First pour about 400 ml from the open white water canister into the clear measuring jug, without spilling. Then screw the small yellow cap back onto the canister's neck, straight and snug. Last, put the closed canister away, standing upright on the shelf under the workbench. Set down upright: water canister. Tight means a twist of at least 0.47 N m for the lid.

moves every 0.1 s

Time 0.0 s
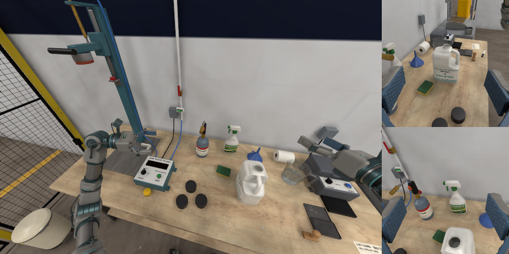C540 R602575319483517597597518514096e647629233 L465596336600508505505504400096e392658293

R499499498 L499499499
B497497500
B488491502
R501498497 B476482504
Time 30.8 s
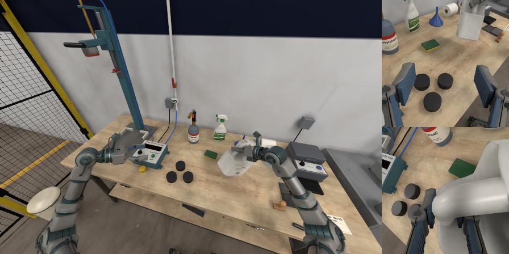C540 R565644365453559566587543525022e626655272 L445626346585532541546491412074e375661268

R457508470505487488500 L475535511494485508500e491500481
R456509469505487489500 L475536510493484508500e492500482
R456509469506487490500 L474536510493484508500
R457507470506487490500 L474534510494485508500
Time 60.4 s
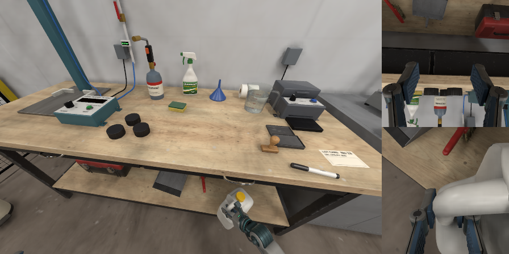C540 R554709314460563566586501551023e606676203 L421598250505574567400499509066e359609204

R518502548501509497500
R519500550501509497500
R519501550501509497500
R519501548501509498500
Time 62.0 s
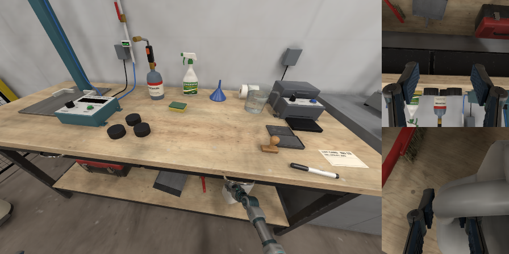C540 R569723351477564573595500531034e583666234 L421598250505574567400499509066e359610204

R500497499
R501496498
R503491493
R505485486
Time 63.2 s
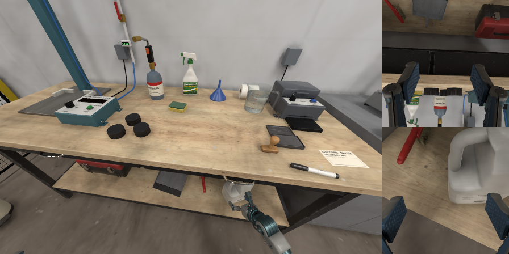C540 R572707321477565573595500531096e608674205 L421598250505574567400499509066e359610204

R496499475
R497499483
R499499491
R500499497
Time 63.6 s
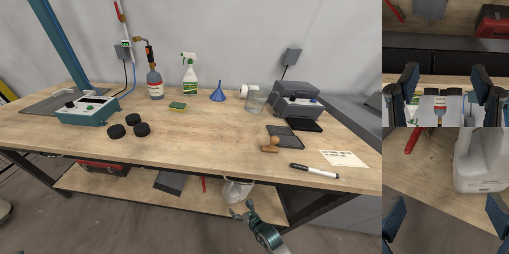C540 R571707313476565573595500531096e611675198 L421598250505574567400499509066e359610204

hold
hold
hold
hold
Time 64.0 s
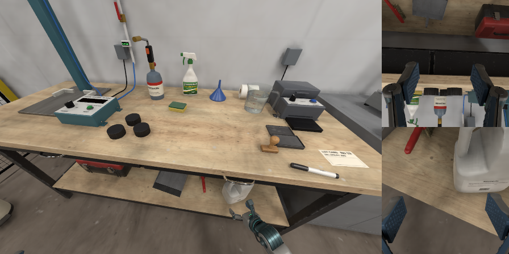C540 R571708313476565572595500531096e611675198 L421598250505574567400499509066e359610204

R499498499
R499498500
R499499500
hold
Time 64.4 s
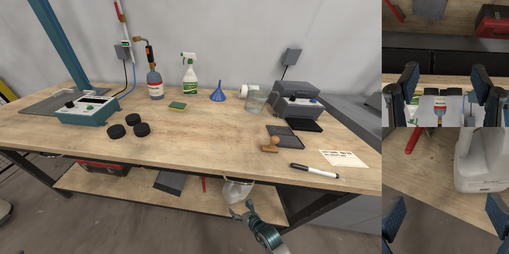C540 R570708314476565572595500531096e611675199 L421598250505574567400499509066e359610204

hold
hold
hold
hold
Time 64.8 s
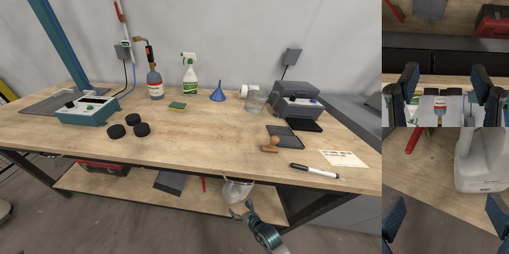C540 R570708314476565572595500531096e611675199 L421598250505574567400499509066e359610204

hold
hold
hold
hold
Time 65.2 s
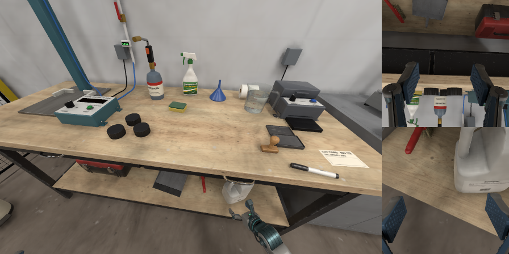C540 R570708313476565572595500531096e611675199 L421598250505574567400499509066e359610204

hold
hold
hold
hold
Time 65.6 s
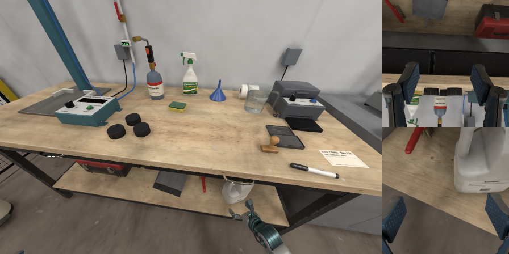C540 R570708313476565572595500531096e611675199 L421598250505574567400499509066e359610204

hold
hold
hold
hold
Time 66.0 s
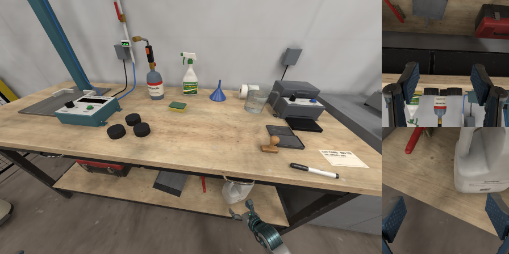C540 R570708313476565572595500531096e611675199 L421598250505574567400499509066e359610204

done
